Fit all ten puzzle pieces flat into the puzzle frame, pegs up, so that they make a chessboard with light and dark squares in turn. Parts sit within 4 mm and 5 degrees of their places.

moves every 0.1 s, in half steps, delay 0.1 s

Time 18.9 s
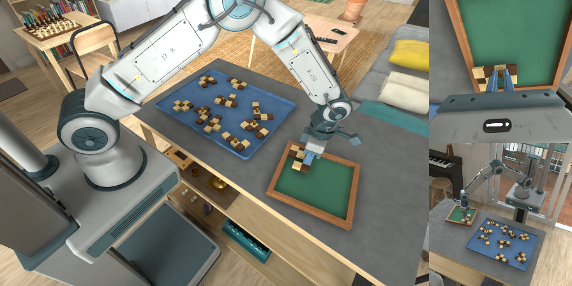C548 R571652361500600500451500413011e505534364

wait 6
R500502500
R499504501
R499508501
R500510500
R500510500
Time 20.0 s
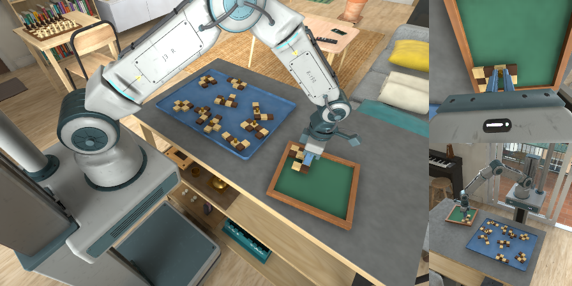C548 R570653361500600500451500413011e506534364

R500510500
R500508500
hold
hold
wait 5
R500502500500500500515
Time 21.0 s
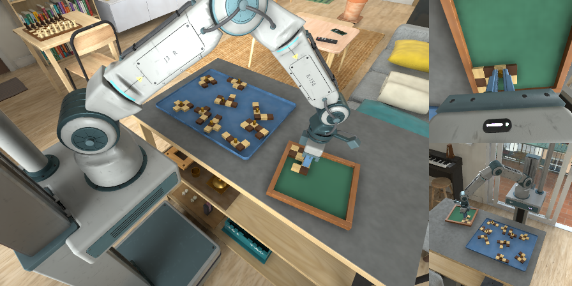C548 R571655361500600500451500413011e507535364

hold
hold
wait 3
R500492500
R500484500
R500472500
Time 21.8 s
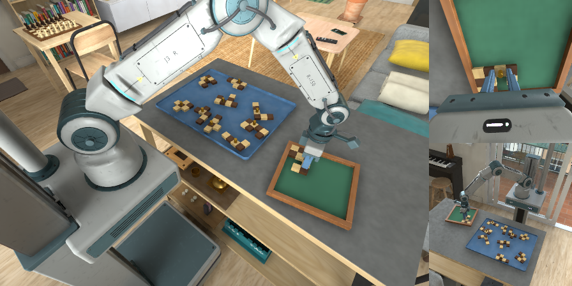C548 R571655361500600500451500413026e507535364

R499466501
R493462507500496500500
R485464518500490500500
R472470537500480500500
R462478553500472500500
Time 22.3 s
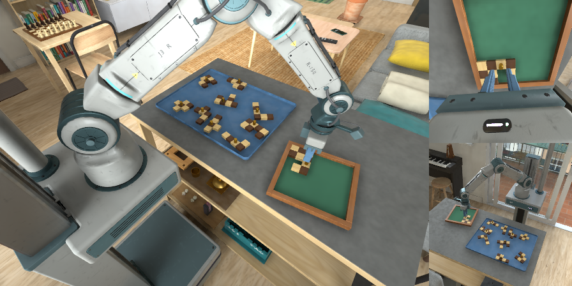C548 R569646363500600500454500411026e503530365

R454488564500466500500
R450496568500464500500
R448500570500462500500
R447500571500460500500
R447498571500460500500
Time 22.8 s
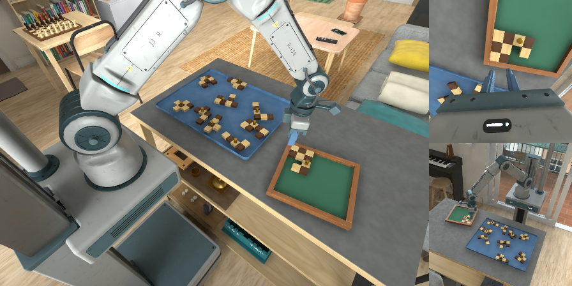C548 R557643378500600500482500402026e495523370

R445500570499462501500
R447500568499462501500
R448500572501462501500
R450500571501460501500
R448500570500460500500
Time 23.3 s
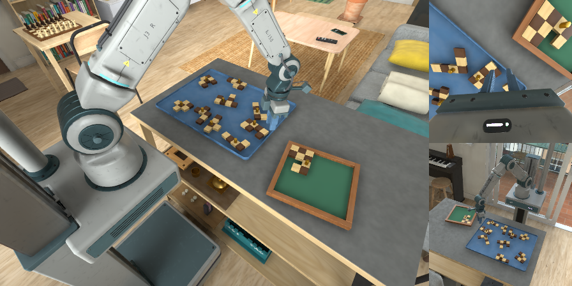C548 R544643397500600500517500401026e488519376

R450500571500462500500
R448500572500462500500
R450500571500462500500
R447500571500462500500
R445500570500462500500
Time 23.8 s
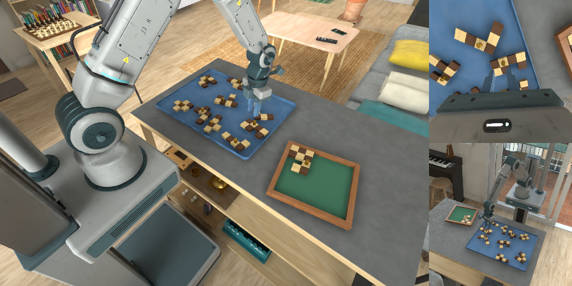C548 R530643415500600500550500413026e482518383

R447500571500460500500
R447500571500460500500
R447500571500460500500
R447504571501462501500
R448510570501464501500
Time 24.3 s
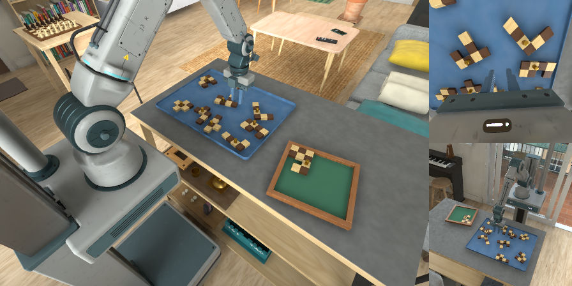C548 R516643433500600500577499436026e476519391

R454516564500466500500
R459520555500470500500
R471522538500478500500
R483524523500486500500
R493518510
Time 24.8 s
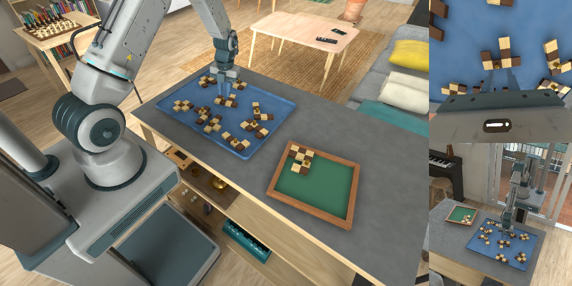C548 R505648449500600500592500460026e474523398

R497512503
R500506500
hold
hold
hold
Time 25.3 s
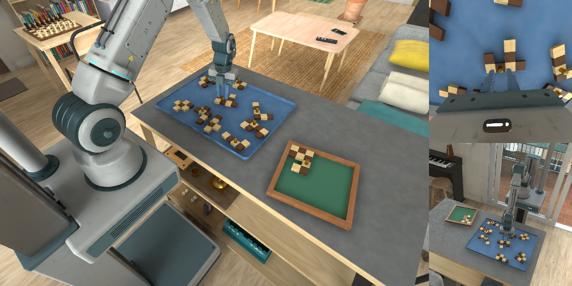C548 R504651450500600500593500463026e474526400

R500504500
R500512500
R500518500
R501522499
R501520499
R500516500
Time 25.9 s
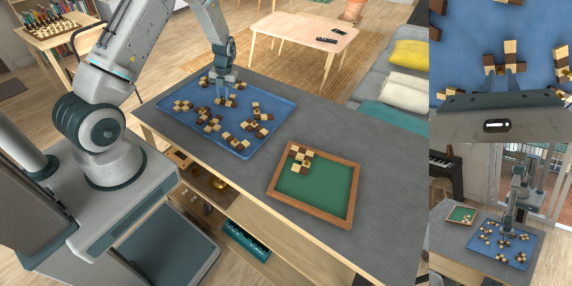C548 R504654450500600500593500463026e475527401

R500508500
R500504500
R500502500
R500502500500500500475
hold
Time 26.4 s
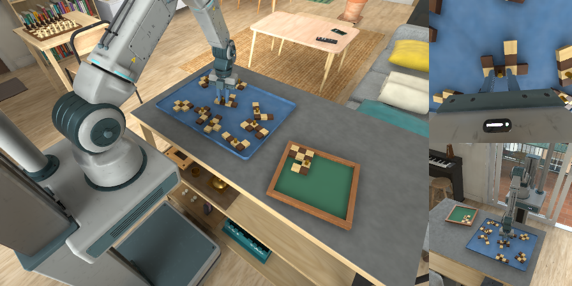C548 R504656450500600500593500463026e475529402

hold
hold
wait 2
R500490500
R499478499
R499462499
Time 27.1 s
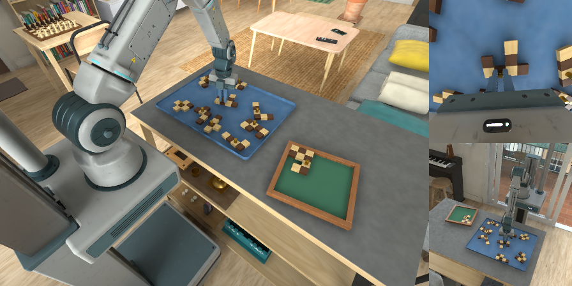C548 R504656450500600500593500463011e475529402

R501452499
R506448491500504500500
R511450483500510500500
R521460464500520500500
R529472450500528500500
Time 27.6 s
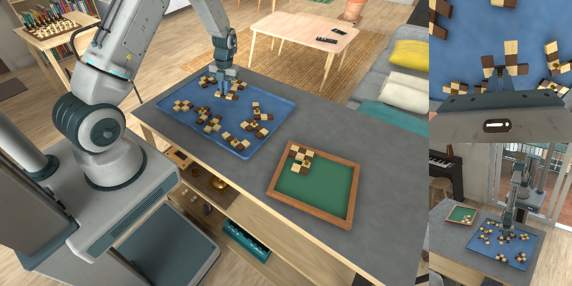C548 R505644448500600500592500460011e473521397

R536486438500534500500
R539496432500536500500
R541500430500538500500
R541500430500538500500
R542500429500538500500
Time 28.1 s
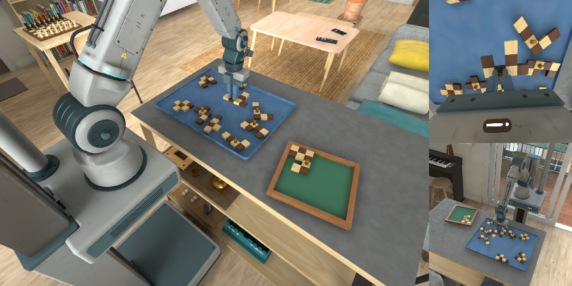C548 R514641433500600500576500435011e474516389

R542500429500540500500
R542500429500540500500
R541498430500538500500
R542498429500538500500
R542498429500538500500
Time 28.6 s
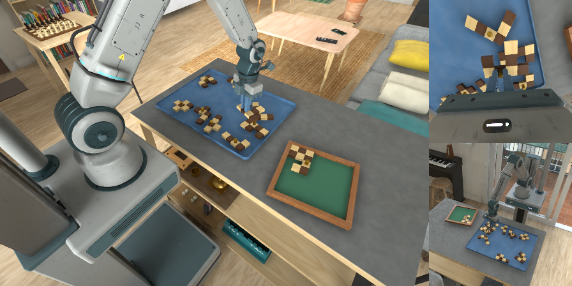C548 R525641414500600500548500413011e478514382

R542500429500538500500
R541500430500540500500
R541500430500540500500
R542498429499538499500
R541498428500538500500
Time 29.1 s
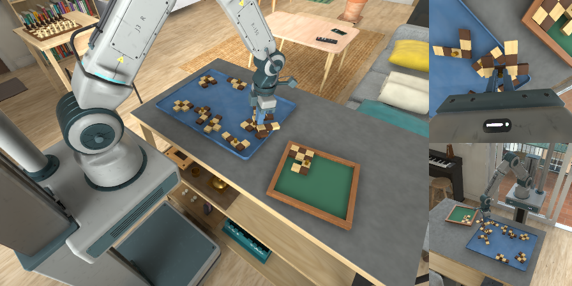C548 R536641396500600500515500401011e483514376

R541500428500538500500
R539502429500538500500
R539502429500540500500
R541500430500540500500
R541500430500538500500
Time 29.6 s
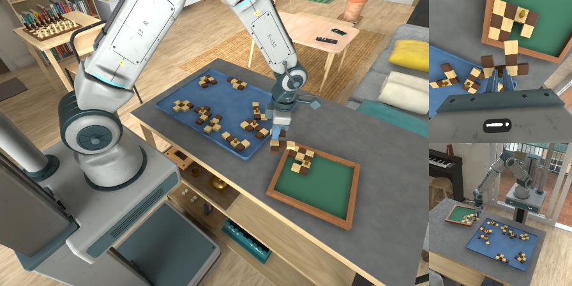C548 R546641378500600500480500402011e489516370

R536504438500534500500
R532510445499530499500
R522516460499522499500
R513522476500514500500
R506526489
